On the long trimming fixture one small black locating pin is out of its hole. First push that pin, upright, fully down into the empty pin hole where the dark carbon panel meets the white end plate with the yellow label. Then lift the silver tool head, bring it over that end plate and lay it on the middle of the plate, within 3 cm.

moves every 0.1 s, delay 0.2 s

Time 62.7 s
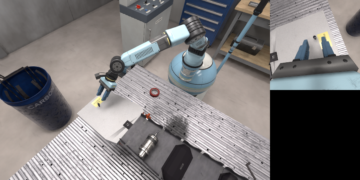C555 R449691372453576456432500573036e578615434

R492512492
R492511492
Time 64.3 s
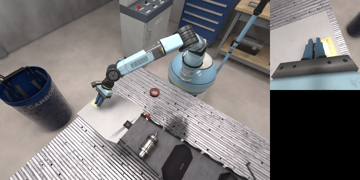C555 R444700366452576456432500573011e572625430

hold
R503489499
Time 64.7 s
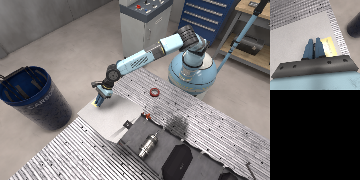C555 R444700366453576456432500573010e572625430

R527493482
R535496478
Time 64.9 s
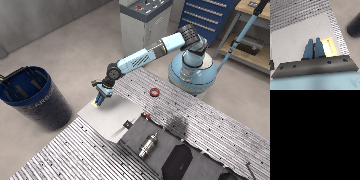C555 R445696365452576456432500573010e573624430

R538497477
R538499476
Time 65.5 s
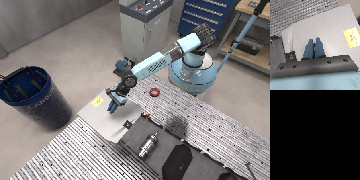C555 R468695350452576456432500573010e590618424

R538499476
R533499479
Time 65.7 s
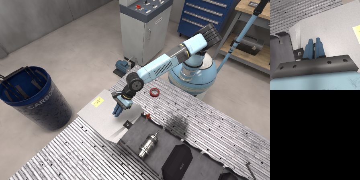C555 R476695345452576456432500573010e596618421

R527499483
R518504490
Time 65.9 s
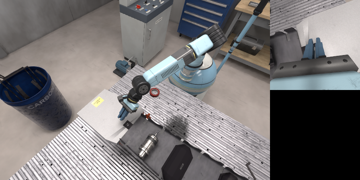C555 R483695340452576456432500573010e602617419

R510508495
R503507498
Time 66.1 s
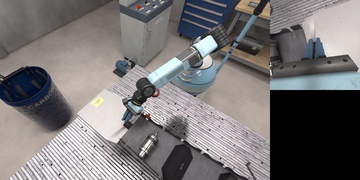C555 R489695336452576456432500573010e606617418

R501505499
R500503501
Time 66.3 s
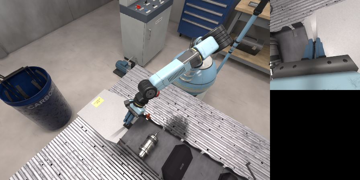C555 R490698335452576456432500573010e608617417

R501503501
R501503501
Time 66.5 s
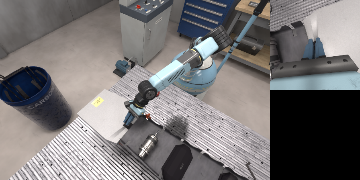C555 R490699335452576456432500573010e607618417

R501503500
hold
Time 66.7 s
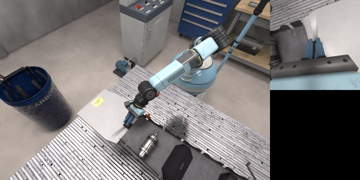C555 R490700335452576456432500573010e607618417

hold
hold
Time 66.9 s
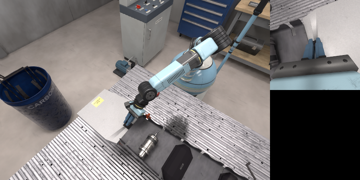C555 R490701335453576456432500573010e607618416

R500501501
R500505501
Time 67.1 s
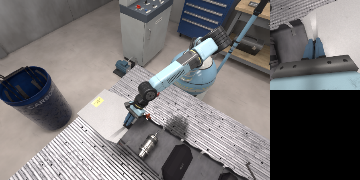C555 R490701335453576456432500573010e607618416

R500507501
R501506500
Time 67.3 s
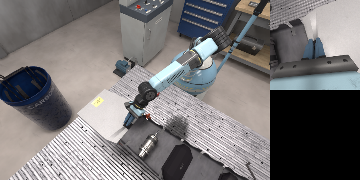C555 R490702335452576456432500573010e607618416

R501505500
R501504500
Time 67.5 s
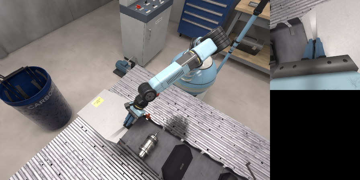C555 R490703335452576456432500573010e606619416

R500502501
R500502500
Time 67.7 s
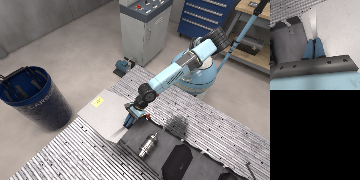C555 R490705335452576456432500573010e606619416

hold
hold
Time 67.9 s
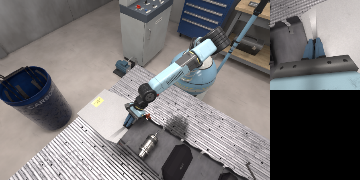C555 R490705335452576456432500573010e606619416

R500500500500500500530
R500499500
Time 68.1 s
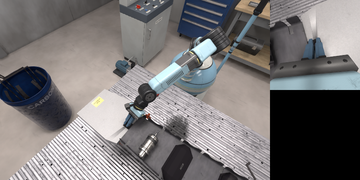C555 R490705335452576456432500573010e606619416

hold
hold
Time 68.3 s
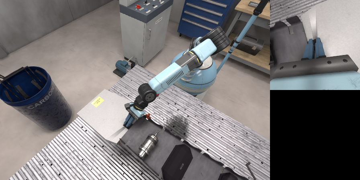C555 R490705335452576456432500573013e606619416

R500497501
hold
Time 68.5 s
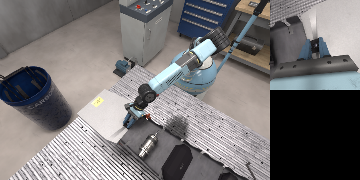C555 R490705335452576456432500573031e606619416

hold
hold
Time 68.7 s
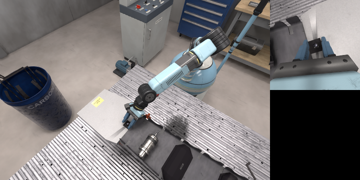C555 R490705335452576456432500573040e606619416

hold
R501490501
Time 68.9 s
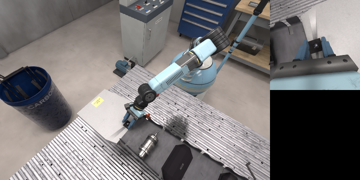C555 R490705335452576456432500573040e606619416

R501480501500500500540
R501467500500500500540
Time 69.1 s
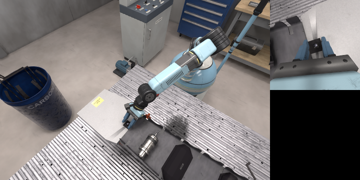C555 R490705335452576456432500573040e606619416

R503461499500500500540
R511461492500499500540
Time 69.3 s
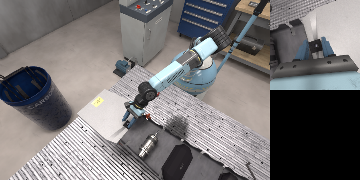C555 R490700335452576456432500573045e607618417

R521467483500497500500
R531481474500496500500
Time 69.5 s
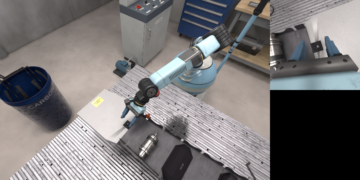C555 R491691335452576456432500573063e609616417

R536492470500495500500
R540500467500495500500
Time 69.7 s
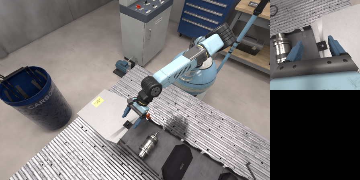C555 R496686330454576454430500571081e612615418

R539499469500495500500
R538498469500495500500
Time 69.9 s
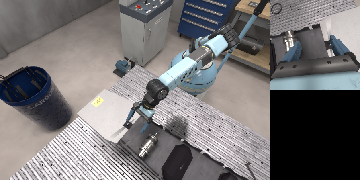C555 R504685324455576453427500569090e616615417

R534499472500495500500
R528499478500496500500
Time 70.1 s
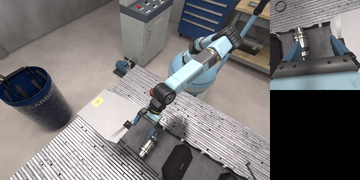C555 R512685317457576451425500566090e620616415

R519499485
R510498492
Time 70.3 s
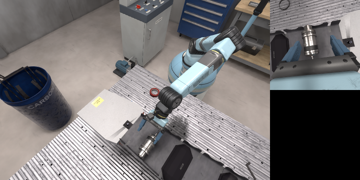C555 R519686311459576450423500563090e623617414

hold
hold
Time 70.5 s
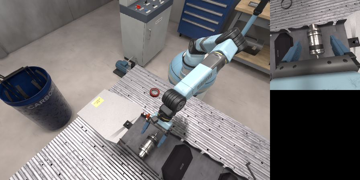C555 R522686308459576450422500563090e625618413

R501498501
hold
R500503500500499500487
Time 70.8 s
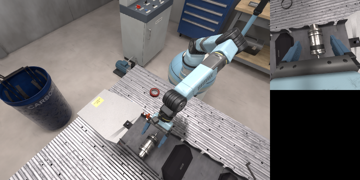C555 R522686308459576450422500563090e626618412

R498511497
R496519495500500500500
R495524494
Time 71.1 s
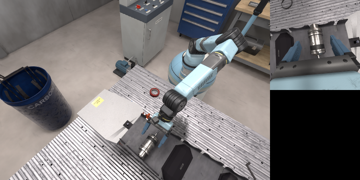C555 R523686308459576449422500562089e625618413

R495524495
R496521495
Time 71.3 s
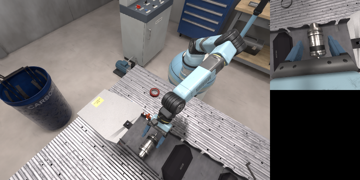C555 R522690307460576449422500562077e624620411

R498515496
R498507499
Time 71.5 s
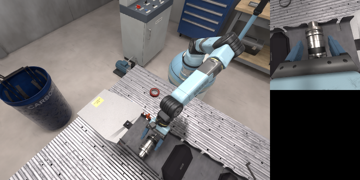C555 R520696306459576450422500562077e623623409

hold
hold
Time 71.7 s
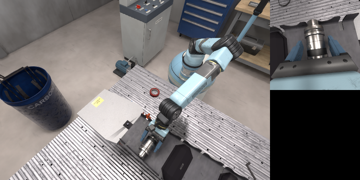C555 R520700304460576450422500562077e621625408

hold
R500498500500500500460
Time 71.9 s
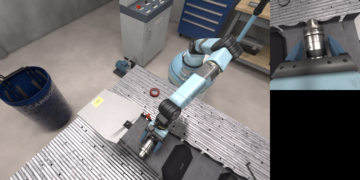C555 R520700305459576449422500562077e621625408

R500498500500500500460
R500498501500500500460
R501498501500500500460
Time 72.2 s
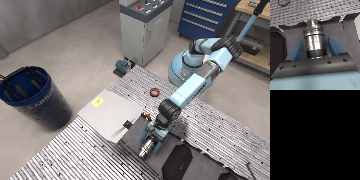C555 R519700304460576450422500562077e621625408

R501498500500500500460
R501498500500500500460
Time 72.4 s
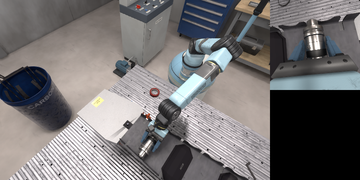C555 R519700305460576450422500562060e621625408

R501498500499500500490
R501498500499500500490
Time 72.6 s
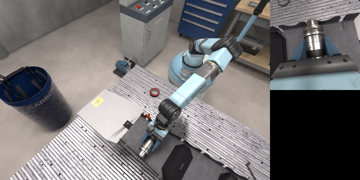C555 R519700304460576450422500562057e621625408

R501498500500500500490
hold
hold
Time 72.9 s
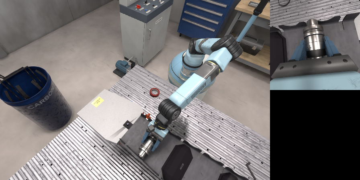C555 R519700304460576449422500562057e621625408

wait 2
R501491500
R500483501
R499471502
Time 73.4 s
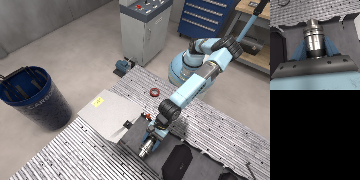C555 R519700304459576450422500562057e621625408

R496461505
R493460511
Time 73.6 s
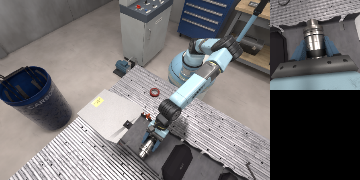C555 R520699304460577450422500562057e621625408

R484468518
R473480527
